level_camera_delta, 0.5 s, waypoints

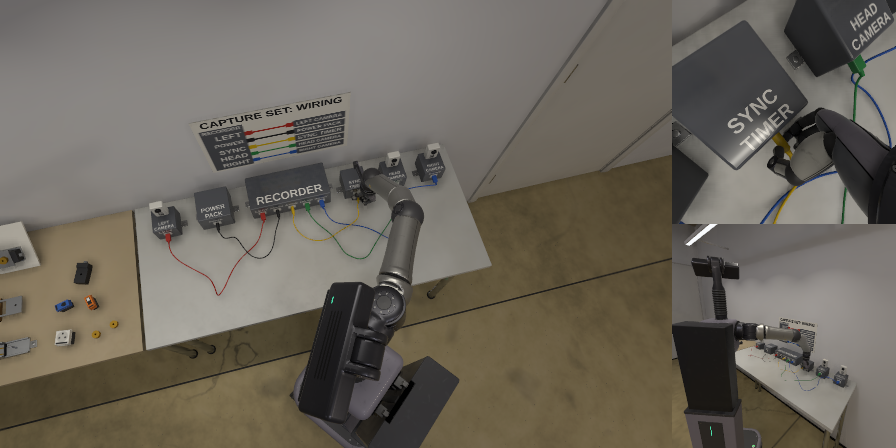R 98 1484 696, -63 76 -13, 74 65 19, 0, tips 15 29 90, 16 47 91, 5 37 53, -8 36 47. Base. Camera 1514, 1 93 38, 100 -1 0

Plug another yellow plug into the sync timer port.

R494498512500500499499t503516491i504484488m500500500r500499501
